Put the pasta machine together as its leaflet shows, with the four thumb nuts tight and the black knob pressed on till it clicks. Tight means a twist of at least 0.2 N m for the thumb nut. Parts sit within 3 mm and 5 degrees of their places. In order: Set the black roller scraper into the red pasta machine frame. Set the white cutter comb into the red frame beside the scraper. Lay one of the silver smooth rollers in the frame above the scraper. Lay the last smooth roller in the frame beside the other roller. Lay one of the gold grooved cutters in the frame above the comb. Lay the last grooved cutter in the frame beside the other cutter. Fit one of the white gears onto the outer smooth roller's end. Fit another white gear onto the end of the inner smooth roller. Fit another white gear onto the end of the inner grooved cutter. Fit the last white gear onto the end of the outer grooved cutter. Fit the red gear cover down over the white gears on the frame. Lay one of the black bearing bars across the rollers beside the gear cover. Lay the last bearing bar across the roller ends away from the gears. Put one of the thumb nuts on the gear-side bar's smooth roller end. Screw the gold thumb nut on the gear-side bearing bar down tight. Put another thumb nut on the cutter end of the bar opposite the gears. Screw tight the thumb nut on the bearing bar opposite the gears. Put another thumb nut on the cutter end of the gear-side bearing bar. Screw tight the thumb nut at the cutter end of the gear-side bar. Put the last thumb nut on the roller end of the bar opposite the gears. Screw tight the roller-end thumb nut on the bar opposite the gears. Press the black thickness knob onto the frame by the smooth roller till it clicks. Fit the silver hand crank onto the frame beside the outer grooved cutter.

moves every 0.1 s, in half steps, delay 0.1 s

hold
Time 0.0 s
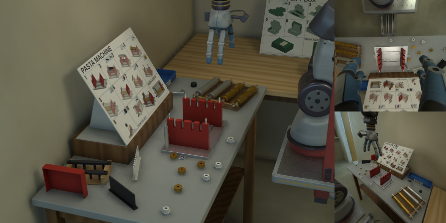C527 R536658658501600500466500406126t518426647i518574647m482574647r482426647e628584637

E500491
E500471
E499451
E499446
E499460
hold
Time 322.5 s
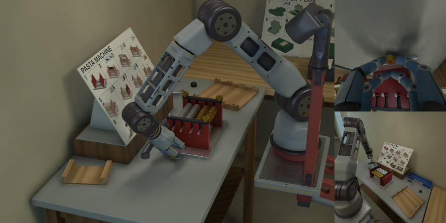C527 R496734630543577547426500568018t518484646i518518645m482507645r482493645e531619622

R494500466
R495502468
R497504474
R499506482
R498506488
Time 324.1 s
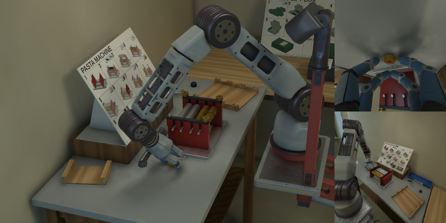C527 R494735621544577547427500568040t518471646i518528646m482507645r482493645e530622617

hold
hold
Rt500501500
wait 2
R500488500498498504500t500502500i500497500m500517501r500483501
R500476500492498507500
R500470500484496512500t500502500i500498500m500514501
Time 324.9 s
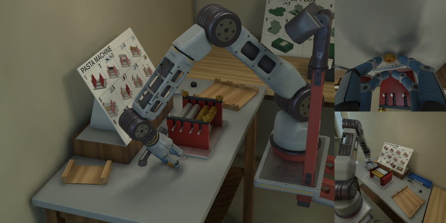C527 R494733620541579546426500568033t518475646i518524646m482518646r482482646e532619618

R500478500478496515500m500506501r500494501
R500480500474494519500
R499484498472494520500
R500486500471494521500
R500488500471494521500
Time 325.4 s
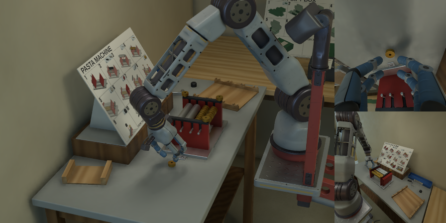C527 R494729620526593527423503564031t518476646i518524646m482523647r482476647e544608626

R500488500472494523500
R500490500471494521500
R500492500471494521500
R500492500471494521500
R500492500471494521500
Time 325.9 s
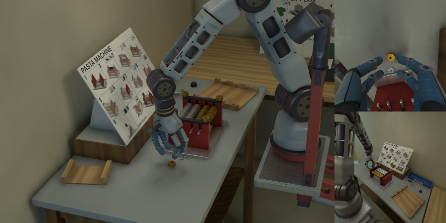C527 R493727619508600506419503559031t518476646i518524646m482524647r482476647e555601633

R500494500471494521500
R498494501471494521500
R500496500471494521500
R501500502471494521500
R501504502471494521500
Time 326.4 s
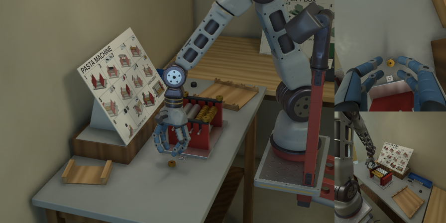C527 R492726618487596476416502553031t518476646i518524646m482524647r482476647e565596641

R499508503474494519500
R499512503479496516500
R500518500485496511500
R500520500492498507500
R500514500
